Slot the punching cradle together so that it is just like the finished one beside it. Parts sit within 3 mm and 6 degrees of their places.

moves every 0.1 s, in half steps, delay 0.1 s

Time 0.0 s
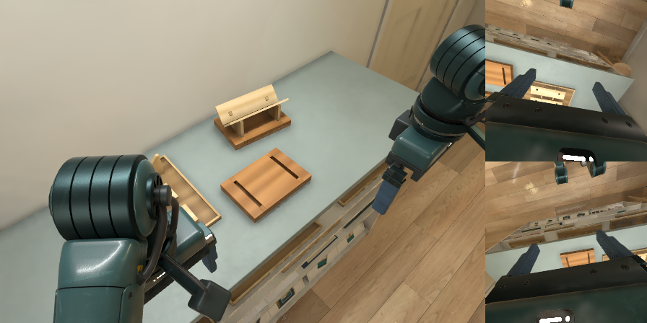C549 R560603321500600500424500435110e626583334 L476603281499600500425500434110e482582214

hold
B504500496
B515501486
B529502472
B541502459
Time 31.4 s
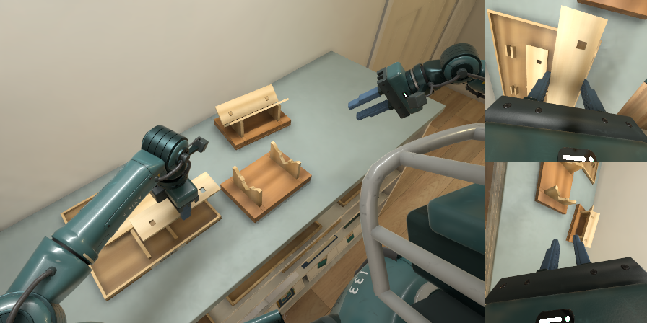C549 R562623392428567519435426518027e667611351 L462648346486598514563520425057e435597271

L583492557525500518500e543460567
L585492557525500518500e554460573
L585492557523500519500e563460577
L583494557523502519500e572466576
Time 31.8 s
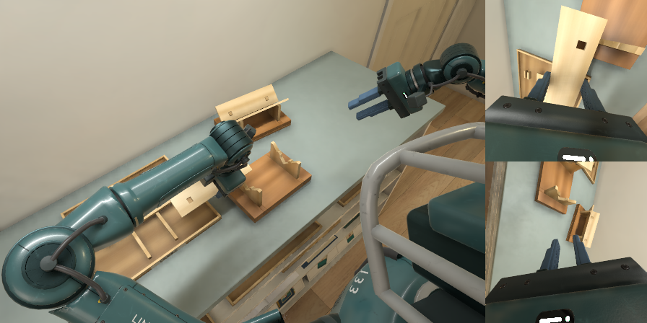C549 R562623392428567519435426518027e667610351 L480645359472590533558543431057e445587287

L582496556523502517500e578472572
L580498553523500517500
L571506545520500516500
L554514537517502513500
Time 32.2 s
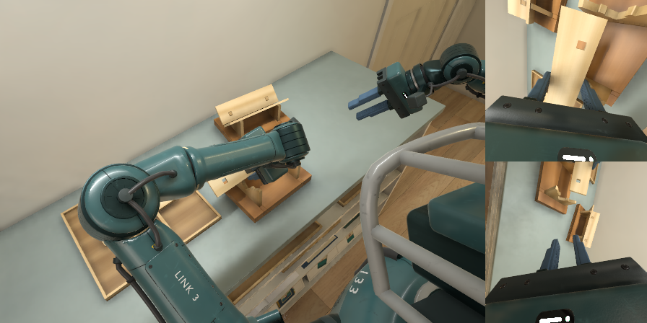C549 R562624392428567519435426518027e667611351 L499644372460578547550562440057e463580303

L534520523512502509500
L517522513505500504500
L507522505
L502518501
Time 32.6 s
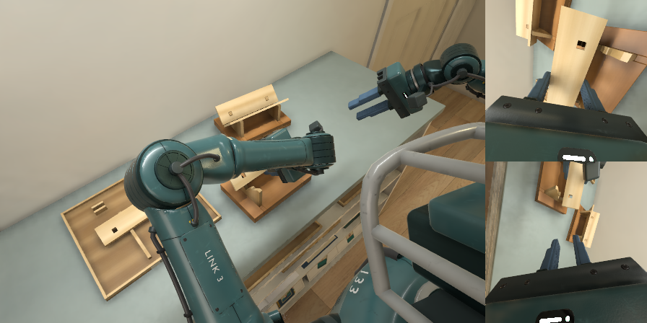C549 R562623392428567519435426518027e667611351 L507648377454571554545570445057e473581312

L498512499
L498506499
hold
hold
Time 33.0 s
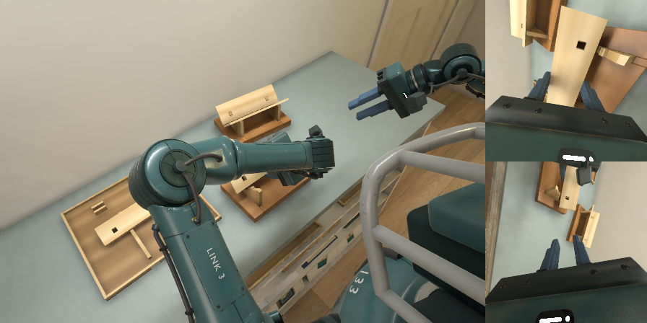C549 R562623392428567519435426518027e667611351 L508651378455571554545570445057e473583313

hold
L500500500
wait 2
L499502502502500501500
L497504503
L497504503
L497502501
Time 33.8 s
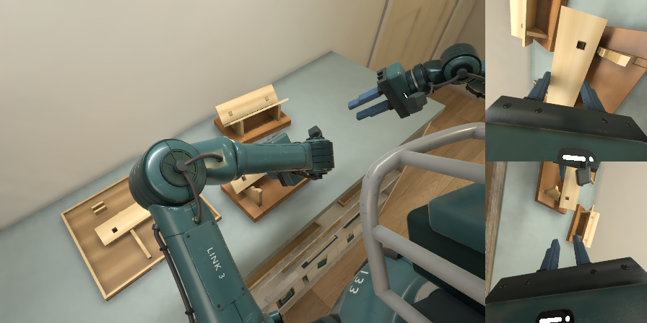C549 R562624392428567519435426518027e667611351 L507652378454571554545571446057e473583313

L497502501
L497504501
L499504504
L496506505
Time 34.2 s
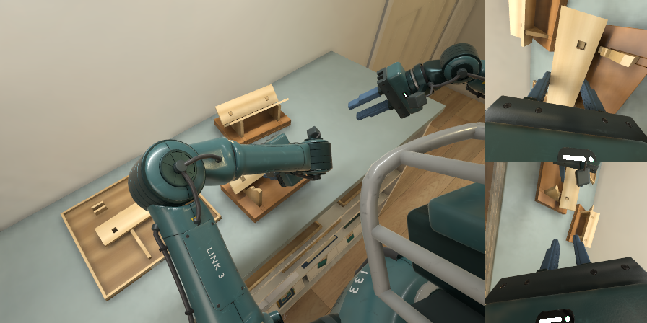C549 R562624392428567519435426518027e667611351 L507652378454571554545571446057e473583313

L497506503
hold
L499502502
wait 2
L499502502500500500514
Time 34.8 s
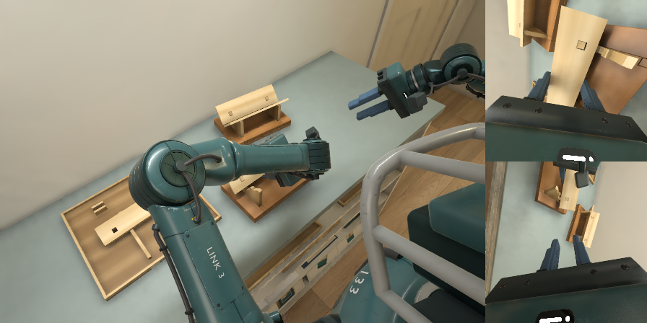C549 R562623392428567519435426518027e667611351 L506653379454571554545571446057e473584314

L499502502500500500512
hold
hold
hold
hold
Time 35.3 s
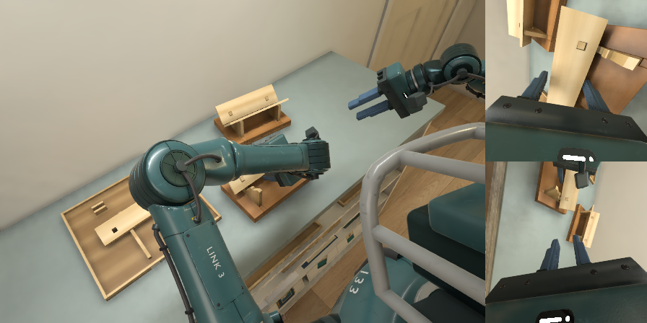C549 R562623392428567519435426518027e667611351 L506654379454571554545571445069e473584314

L502492494
L504482489
L497470484497500497500
L484458481492500493500
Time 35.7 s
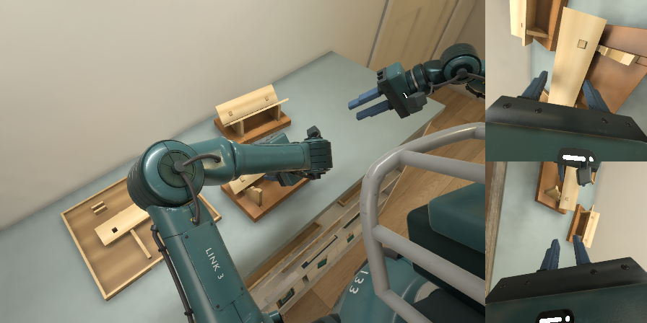C549 R562624392428567519435426518027e667611351 L507651377455571554545570445069e473583313

L460454481487500489500
L439454480484498486500e440492443
L420468479478498483500e433504439
L410482477477500481500
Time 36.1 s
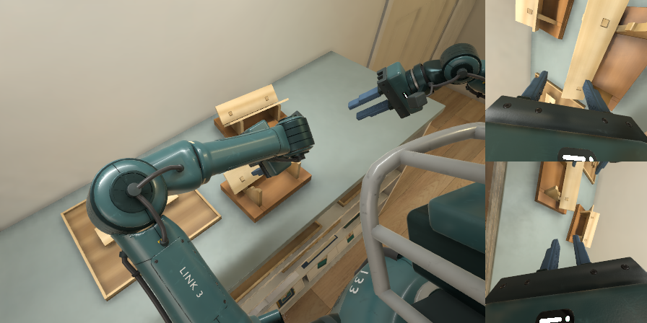C549 R562623392428567519436426518027e667611351 L496641373461580546552560439069e463581303

L402494476476498478500
L400502478473498479500
L398504477472500479500
L398506475474500478500
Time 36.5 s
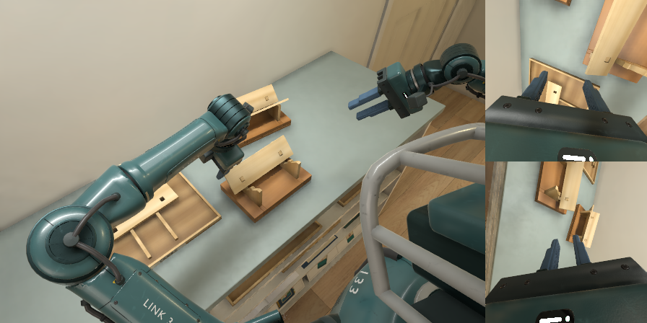C549 R562623392428567519436426518027e667611351 L474640368476593528560537429069e448587291

L405510475475498480500e472526472
L412518478477498483500
L422534481478500483500
L430552482482500485500
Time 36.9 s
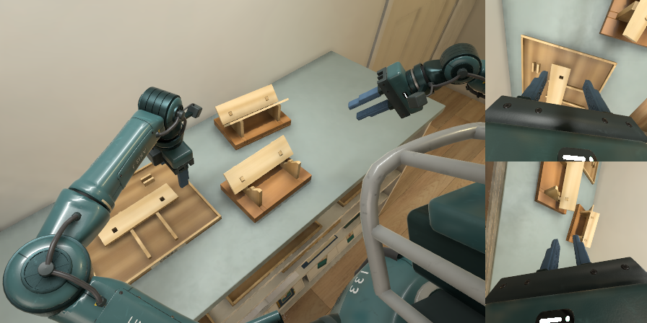C549 R562623392428567519436426518027e667611351 L454643363491599510565514425069e441594284

L445562488487498489500
L462562492489498494500
L477548493493500495500
L486530497
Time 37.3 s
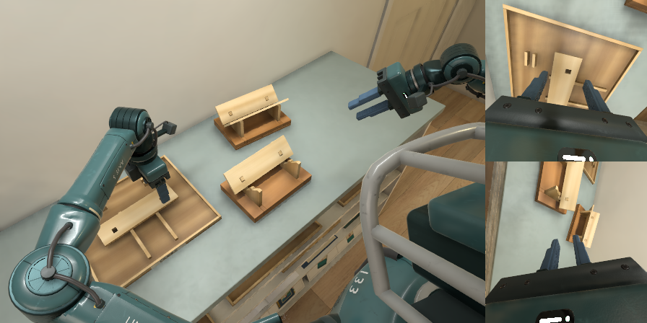C549 R562624392428567519435426518027e667611351 L443657360499600500566501425069e437602285

L494514498
hold
hold
L500500500498500499500
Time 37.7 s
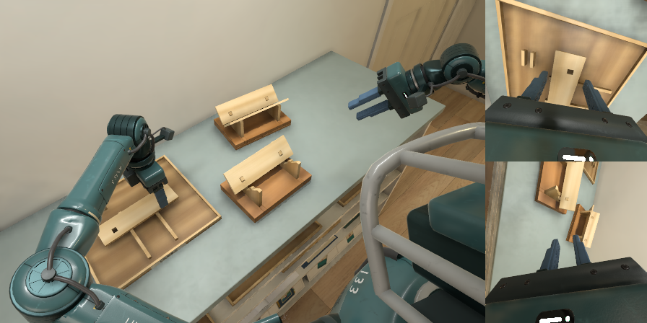C549 R562624392428567519435426518027e667611351 L442659360500600500566500425069e437604284

hold
L500500500500500500500
hold
hold
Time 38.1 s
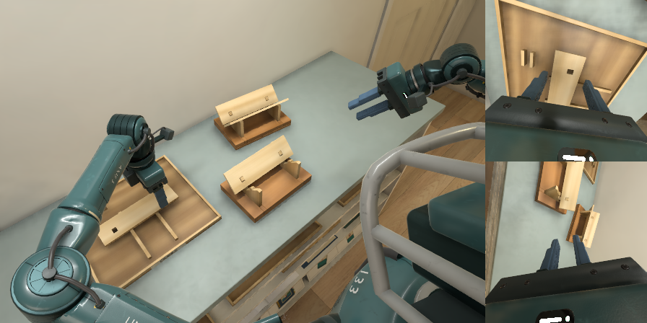C549 R562624392428567519435426518027e667611351 L442659360500600499566500425069e437604285

L501510503
L501522503
L501528503
L499528502
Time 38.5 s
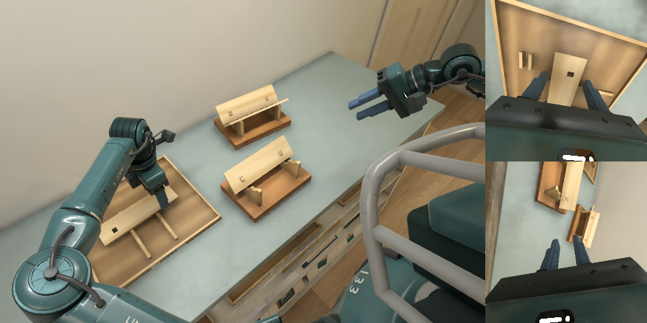C549 R562624392428567519435426518027e667611351 L442662360500600499566500425069e437605285

L500522500e500500500
L500512500
hold
L500502500
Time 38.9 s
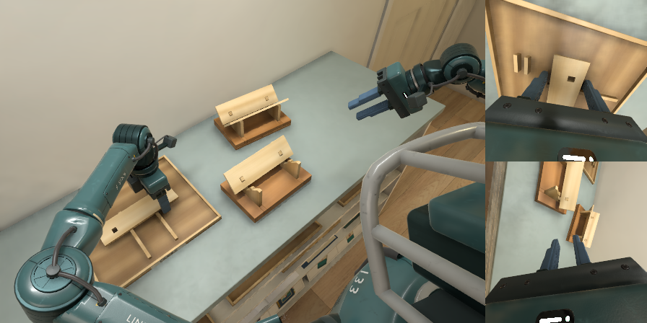C549 R562623392428567519435426518027e667610351 L442666360500600499566500425069e436605285

L500500500500500500460
L500500500500500500460
L500500500500500500460
L500500500500500500460
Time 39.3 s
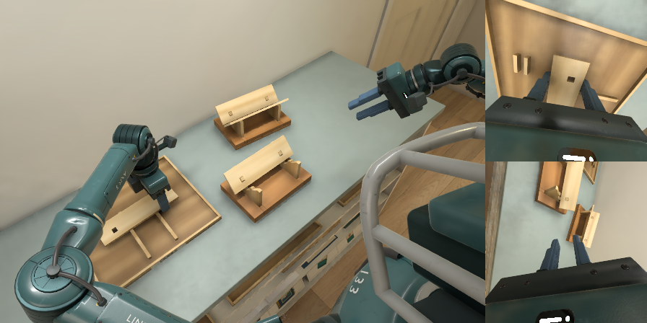C549 R562624392428567519435426518027e667610351 L442666360500600499566500425058e436605285

L500500500500500500490
L500500500502500501490
L500500500502500501490
hold
hold
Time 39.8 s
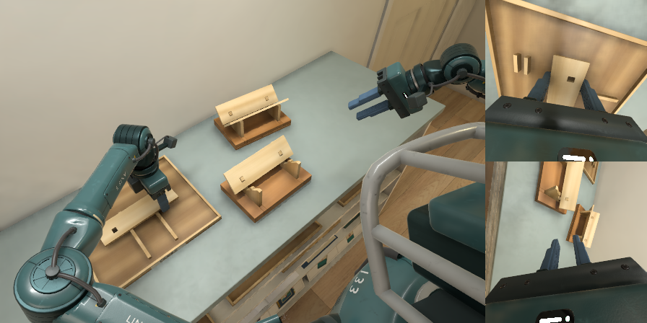C549 R562624392428567519435426518027e667610351 L442666360500600500566500425057e436605285

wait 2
L500488500
L500476500
L505462498500506500500
L510456495503512499500
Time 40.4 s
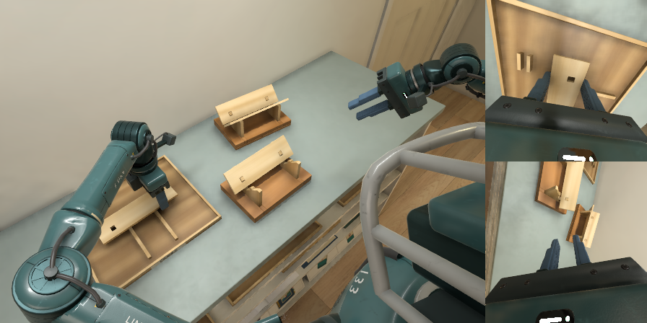C549 R562624392428567519435426518027e667610351 L442663360500600500565500424057e436605285

L517458494507520498500
L524464492508528495500
L528466493508532495500
L531468492510534495500
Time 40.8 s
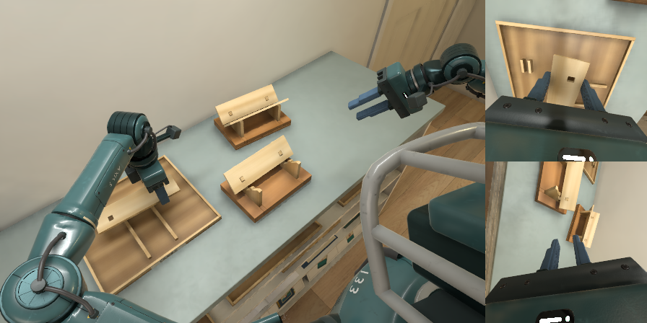C549 R562623392428567519435426518027e667610351 L447654359503600505551503414057e436603281

L529470490510534495500
L527470491510534495500
L527470491510534495500
L529472490510534495500
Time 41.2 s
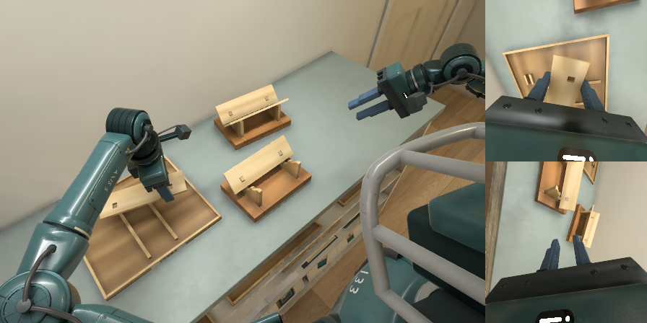C549 R562624392428567519435426518027e667610351 L453647357508599512527510404057e435602277

L529474490510534495500e497496484
L529478490511534493500e497496484
L531482490510534495500
L531486490510536495500
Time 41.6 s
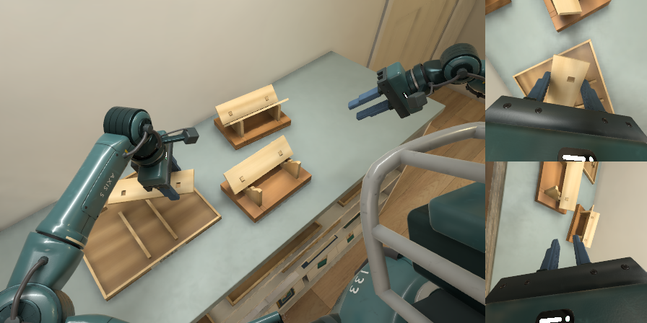C549 R562623392428567519435426518027e667610351 L460642355516597517501517402057e434602273

L529490490510534495500
L529490490511534493500
L528490489508534495500
R498500499 L530490488510534495500
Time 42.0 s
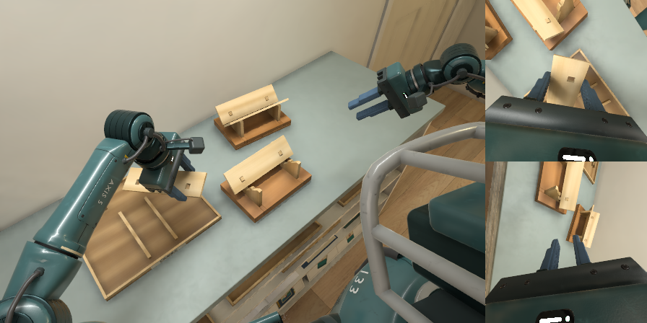C549 R562624392428567519435426518027e667610351 L467639352525595520476526406057e433604271

R487498489501498503500 L532492488510534495500
R472496477501496503500 L530492488510534495500
R454494464499494502500 L528490489510534495500
R439488452500492504500 L528490487511534493500
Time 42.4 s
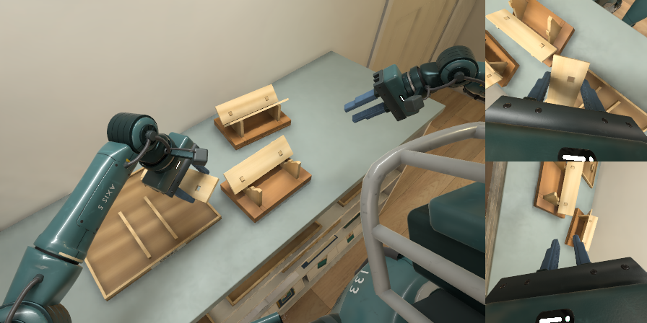C549 R558623389427566518436425516027e666610352 L474637350533592519453534418057e432606270

R431488444500490504500 L530490488511534493500
R426488440500488506500e459474523 L530490488510534495500e500498500
R424488440502488507500e455472524 L530490488510534495500
R424488440502488507500e449472524 L530490488510536495500
